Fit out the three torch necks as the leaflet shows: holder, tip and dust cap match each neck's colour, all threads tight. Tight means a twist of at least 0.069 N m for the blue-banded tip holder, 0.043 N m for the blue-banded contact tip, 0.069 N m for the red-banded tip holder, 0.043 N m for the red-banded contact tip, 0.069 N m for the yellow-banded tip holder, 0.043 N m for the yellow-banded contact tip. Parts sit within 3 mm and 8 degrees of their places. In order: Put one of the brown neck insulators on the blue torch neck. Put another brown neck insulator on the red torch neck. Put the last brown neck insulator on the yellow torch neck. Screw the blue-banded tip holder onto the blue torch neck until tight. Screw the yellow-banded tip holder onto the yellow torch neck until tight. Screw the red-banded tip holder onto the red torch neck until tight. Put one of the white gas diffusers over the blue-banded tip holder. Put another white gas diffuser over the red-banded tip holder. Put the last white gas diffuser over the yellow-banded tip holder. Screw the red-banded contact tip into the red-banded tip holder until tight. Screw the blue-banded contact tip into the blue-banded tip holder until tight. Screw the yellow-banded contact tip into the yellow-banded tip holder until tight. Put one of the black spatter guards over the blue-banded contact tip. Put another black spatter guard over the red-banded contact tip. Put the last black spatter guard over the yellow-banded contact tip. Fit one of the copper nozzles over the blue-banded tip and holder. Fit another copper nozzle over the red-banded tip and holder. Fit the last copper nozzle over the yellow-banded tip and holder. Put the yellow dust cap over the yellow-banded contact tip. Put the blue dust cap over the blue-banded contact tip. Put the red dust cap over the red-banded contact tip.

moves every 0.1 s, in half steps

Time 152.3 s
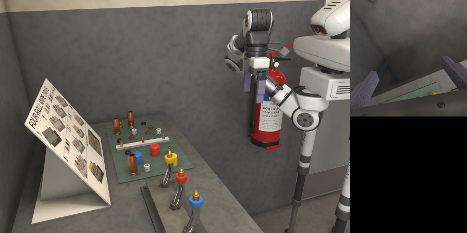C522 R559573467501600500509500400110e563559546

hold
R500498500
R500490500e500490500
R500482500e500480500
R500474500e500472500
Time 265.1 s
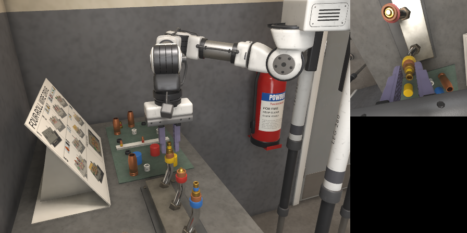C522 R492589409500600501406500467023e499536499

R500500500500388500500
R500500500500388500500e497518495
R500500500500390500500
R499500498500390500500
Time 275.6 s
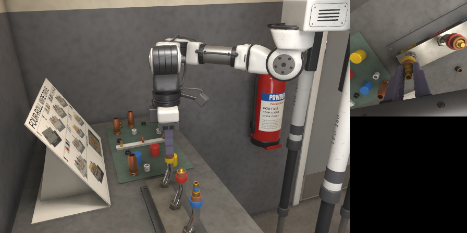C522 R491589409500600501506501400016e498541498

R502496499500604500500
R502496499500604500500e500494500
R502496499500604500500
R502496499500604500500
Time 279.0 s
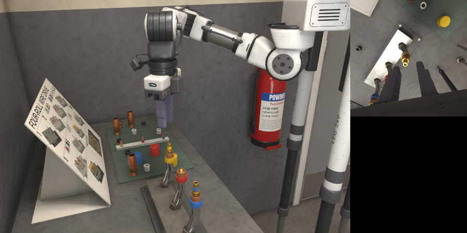C522 R490571412500600501539499592028e504517501

R456474586500426500500
R454498594500422500500
R452514595500422500500
R454520594502422499500e536534563
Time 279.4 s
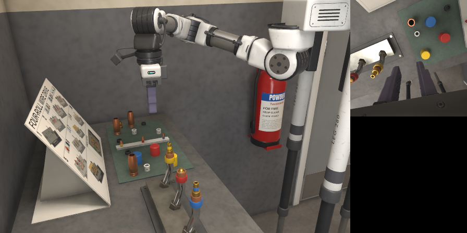C522 R480569432500600500484500599028e511524517

R454522596502420499500e539520555
R454522594500420500500e540522552
R454524594501422502500e534532544
R454524594501422502500
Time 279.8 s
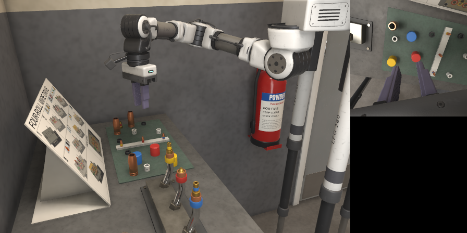C522 R469574455500600500427500568028e519530528

R454524594502420499500e534514535
R454524594502420499500e533498529
R454522594501422502500e530506526
R454522594501422502500
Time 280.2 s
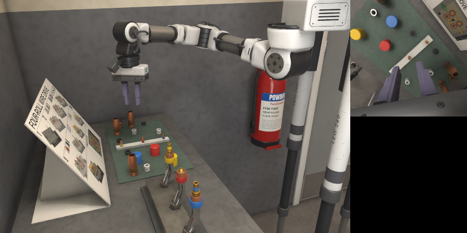C522 R460579473500600500403500523028e526533534

R454522594500420500500
R454524594502420499500
R454524594502422499500
R454524594500422500500
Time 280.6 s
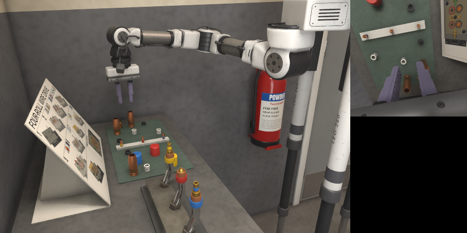C522 R449584497501600500409501458028e529537537

R454526594501420502500
R455530594501420502500
R457540588502430499500
R460554580500446500500
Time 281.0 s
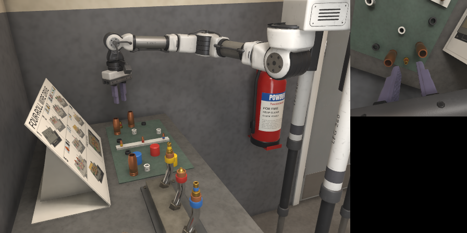C522 R439592517501600500444501417028e528541537

R468570559501466502500
R483586530501484502500
R493584510
R498566501
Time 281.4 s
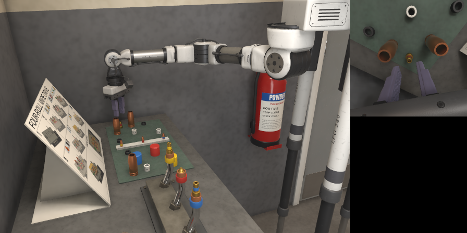C522 R436607523501600500453500412028e526549535

R499540498
R501516497
hold
R500500500
hold
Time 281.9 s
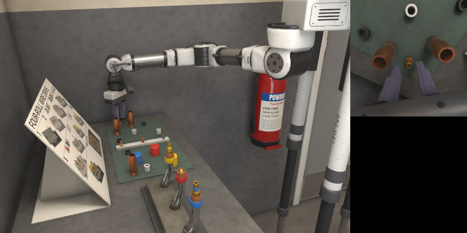C522 R436613523500600500453500412028e526551535

R500508500
R501520497
R501530497
R499534498e498522496
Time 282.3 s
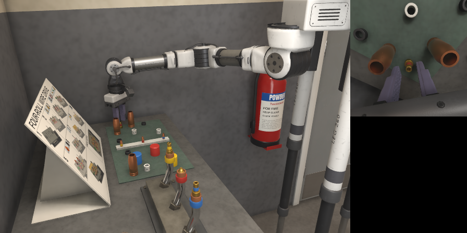C522 R436616523500600500453500412028e526553535

R500530500e498524496
R500522500
R500514500
hold
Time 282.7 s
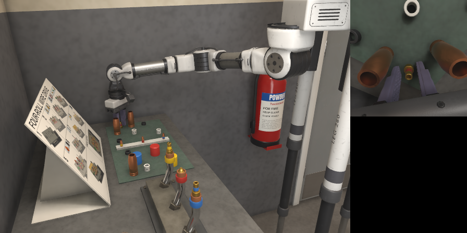C522 R436621523500600500453500412028e526557534

hold
R500500500500500500492
hold
hold
hold
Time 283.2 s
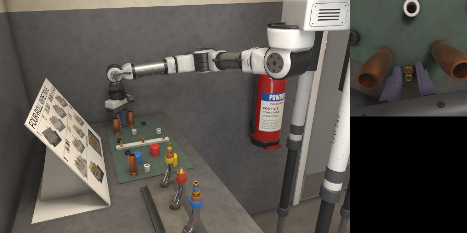C522 R436622523500600500453500412020e526557534

R500500500500500500492
R500498500500500500492
hold
R500500500500500500493
R500500500500500500493
hold
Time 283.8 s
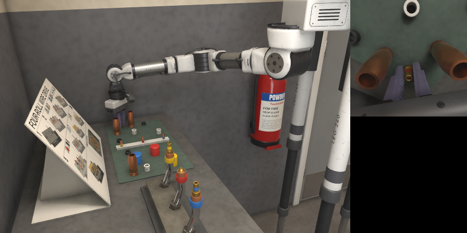C522 R436622523500600500453500412016e526557534

hold
R500474500
R500444500500498500500
R500416500500494500500
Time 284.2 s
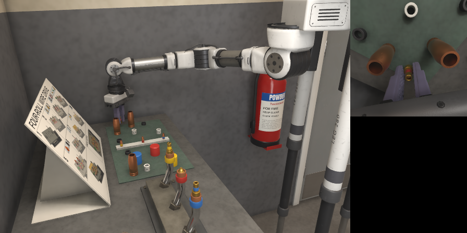C522 R436614523500600500454500411016e526554535

R500400500500486500500
R502392495500478500500
R507394488499472498500
R512398474501468497500
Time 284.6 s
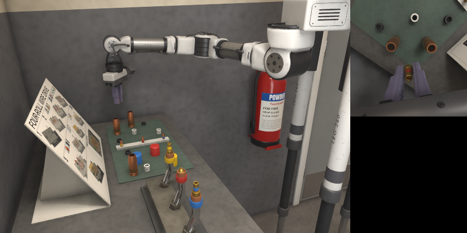C522 R437591521500600500471500404016e527542536

R518406458502468499500
R529424438500468500500
R536442421499468498500
R542466410499468498500
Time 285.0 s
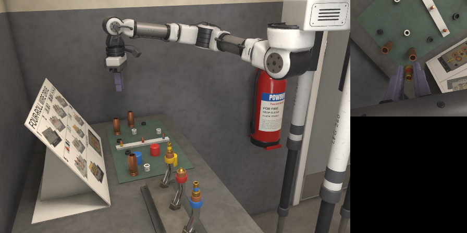C522 R443576509500600501492501400016e528534536

R545486402500468500500
R547498401498468501500e495510498
R546502399497468499500
R546506399499468498500
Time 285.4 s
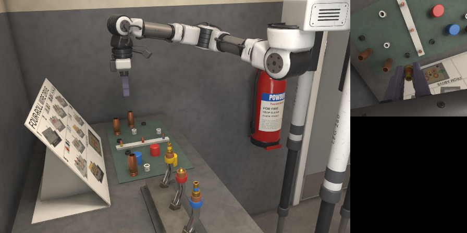C522 R454575485500600501519501402016e528534536

R546506399499468498500
R547504401499468498500
R547502401499468498500
R545502402500468500500
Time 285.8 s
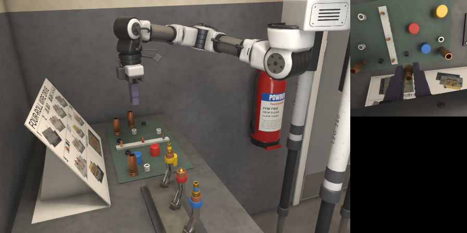C522 R463576466501600501539501408016e522534532

R544504400498468501500
R546504399497468499500
R547504401499468498500
R547504401500468500500
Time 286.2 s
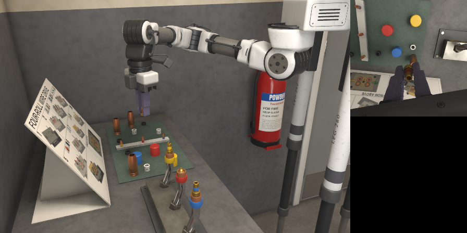C522 R474577442500600501563501422016e514534523

R547504401500468500500
R547502401499468498500
R545502402499468498500
R545504402500468500500
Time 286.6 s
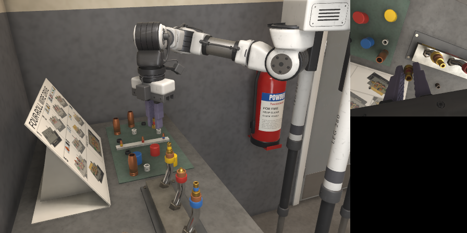C522 R484577420501600501580500440016e504533509

R547504401500468500500
R547504401498468501500
R545508402497468499500
R543516407499468498500
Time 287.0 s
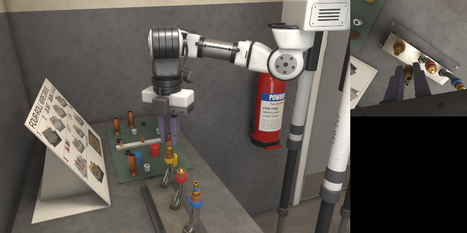C522 R493579399501600501592500461016e496532491

R540524415500470500500
R528530441500474500500
R516534468498482501500
R506522489497490499500
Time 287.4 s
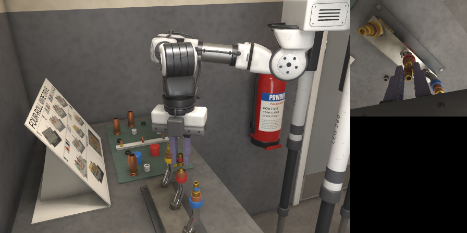C522 R499585387500600501597500477016e493535477

R501508497
R500500500500500500500
hold
hold
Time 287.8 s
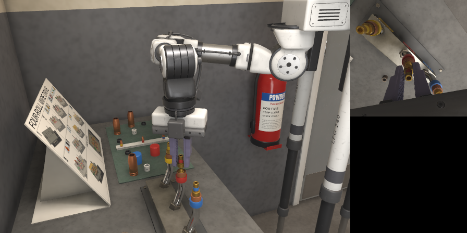C522 R499586387500600501597500477016e493535477

R500504500
R501506502
R501508502
R500508500
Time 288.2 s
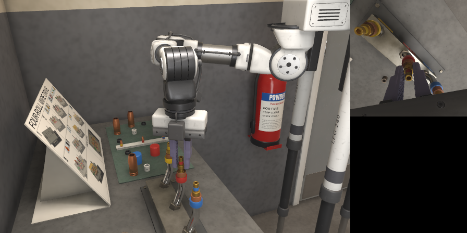C522 R499587388500600501597500477016e493536478

R500508500
R500506500
R500504500
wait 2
R500504500500546500500
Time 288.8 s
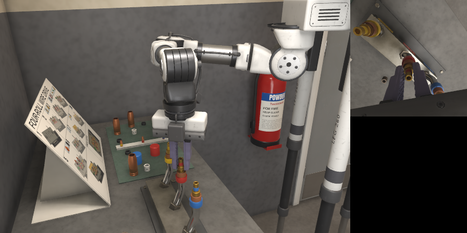C522 R499588388500600501597500477016e493536478

R500504500500590500500
R500504500500608500500
R500504500500610500500
R500504500500610500500e501494502
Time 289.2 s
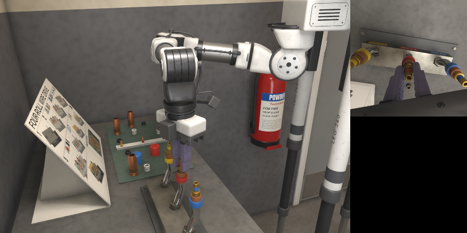C522 R499588388500600501557501418016e493533478

R498504501500610500500
R498504501500610500500
R498504501500610500500
R498504501500610500500
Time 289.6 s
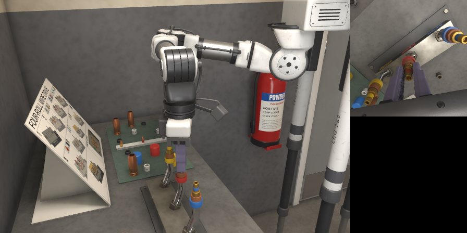C522 R499588387500600501490501401016e493531478

R498504501500610500500
R499504503500610500500
R499504503502610499500
R499504503502610499500
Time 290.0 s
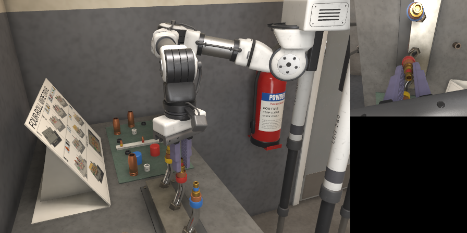C522 R499588387500600500421500439016e494527478

R499504503503610501500
R499502503503608501500
R499502503502608499500
R502502504500610500500
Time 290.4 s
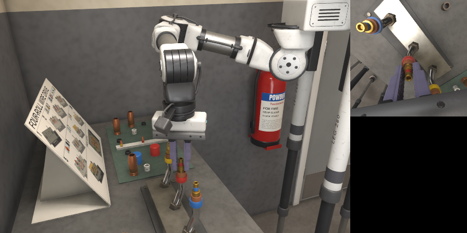C522 R498588387500600501401500515016e495522477

R502502504501610502500
R502502504502610499500
R502502504502610499500
R503502501502608499500e499502498
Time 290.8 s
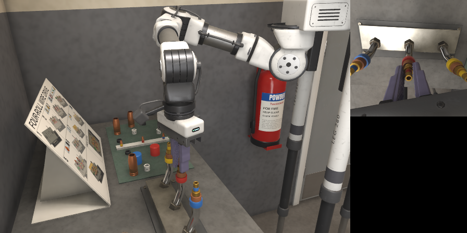C522 R498588387500600500444500583016e497516477

R503502501502608499500
R503502501502610499500e503490496
R503502501500610500500e498506501
R503502501500608500500e497508504
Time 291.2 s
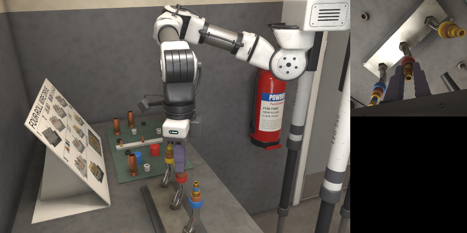C522 R498588387500600501522499598016e497516477

R503502501500608500500
R502502499502608499500
R502502499500600500510
R502502499500562500507
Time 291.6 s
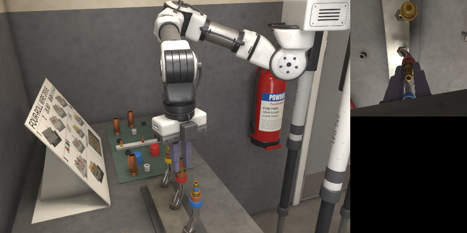C522 R498588387500600501590500544016e498512476

R502502499499522498500
R502500499499504498500
hold
hold
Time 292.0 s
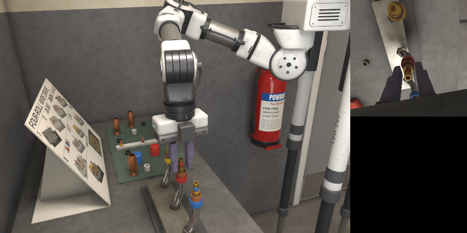C522 R499588387500600501594499535023e499511476

hold
hold
R500500500500454500500
R500500500500408500500
R498502501500390500500e487538506
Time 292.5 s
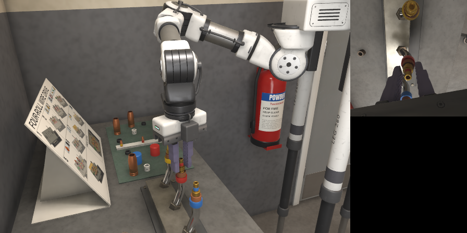C522 R499588387500600501583499556023e498513476

R499500498500390500500
R500500500500390500500
R500500500500388500500
R500500500500388500500
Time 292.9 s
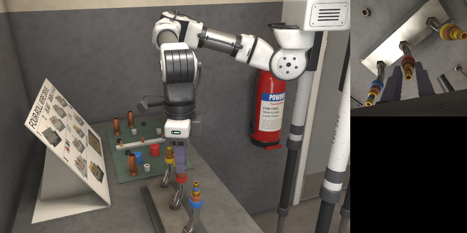C522 R499588387500600501515499599023e496520477

R500500500500390500500
R500500500500390500500
R500500500500390500500e494528501
R499500498499390498500
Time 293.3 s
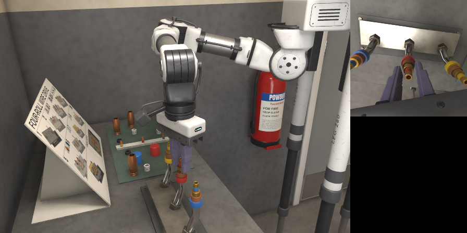C522 R499588387500600501437499578023e494525477

R500502500500388500500
R500500500500388500500
R500500500500390500500
R500500500500390500500
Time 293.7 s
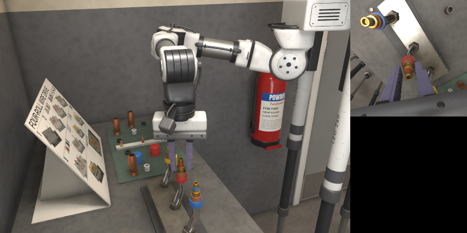C522 R499588387500600501400500496023e493530478

R500500500500390500500e496524502
R500500500500390500500
R500500500500388500500
R500500500500388500500
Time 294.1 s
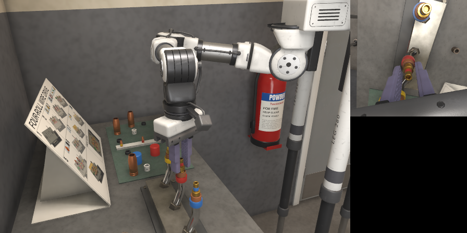C522 R498588387500600501428500430023e493534478

R500500500502390499500
R500500500502390499500
R500500500500390500500e498518501
R500500500500390500500
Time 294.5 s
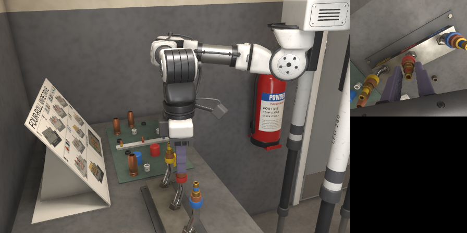C522 R499588387500600501514501401023e492537477

R500500500500388500500
R500500500500388500500
R500500500500390500500e499514498
R500500500502390499500
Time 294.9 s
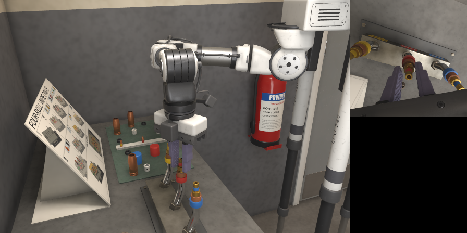C522 R499588387500600501582500443023e492540477

R499500498502396499500
R500500500500436500500
R500500500500478500500
R500500500500496500500
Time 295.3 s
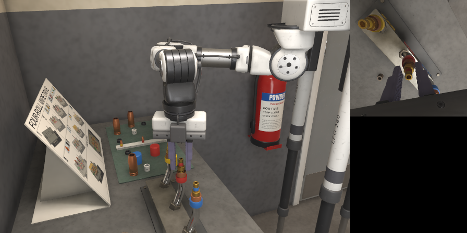C522 R499588387500600501599500489023e492541477

R500500500500500500492
hold
hold
hold
hold
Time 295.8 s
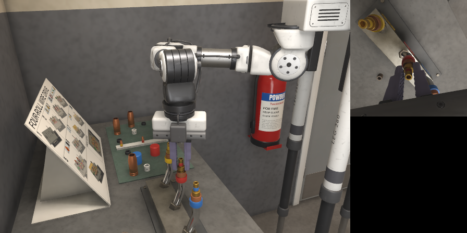C522 R499588387500600501599500490017e492541477

R500500500500500500493
hold
R500500500500500500493
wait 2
R500500500500546500500
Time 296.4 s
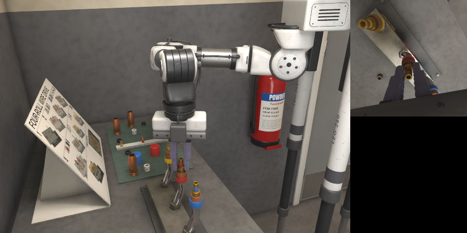C522 R499588387500600501599500490016e492541477

R500502500500592500500
R500502500500610500500e500498500
R500502500500610500500
R500502500500610500500
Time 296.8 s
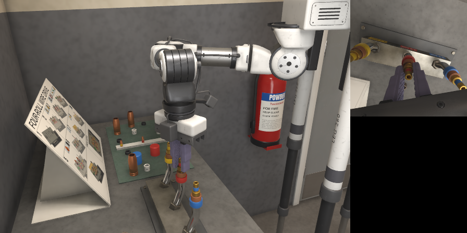C522 R499588387500600501566500425016e492540477

R500502500500610500500
R500502500500610500500
R500502500500610500500
R500502500500612500500
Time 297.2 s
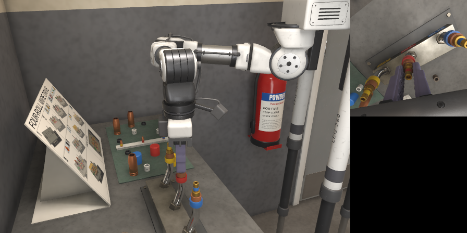C522 R499588387501600501489501401016e492537478

R500502500500612500500
R500502500500610500500
R500502500500610500500
R500502500500610500500
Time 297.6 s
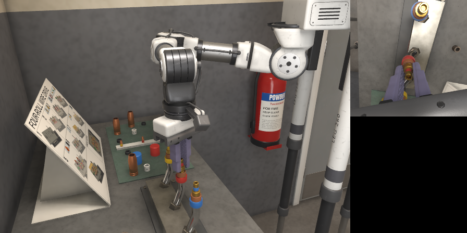C522 R499588387500600500419501441016e493533478

R500502500502610499500
R500502500502612499500
R500502500500612500500
R500502500501610502500
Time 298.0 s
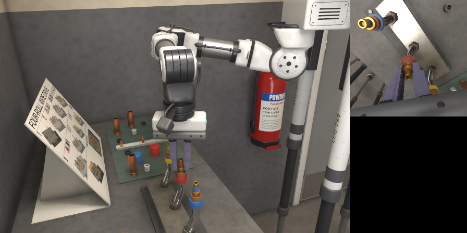C522 R499588387501600501402500520016e493529478

R500502500501610502500
R500502500500610500500
R500502500500610500500
R500502500500612500500
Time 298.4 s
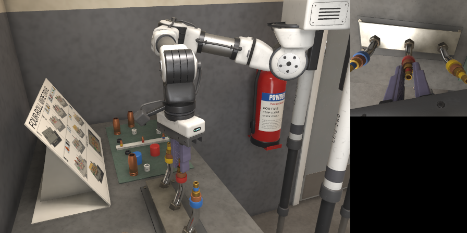C522 R499588387500600501440500580016e494524478

R500502500500612500500
R500502500500610500500
R500502500502610499500e506480495
R500502500502610499500
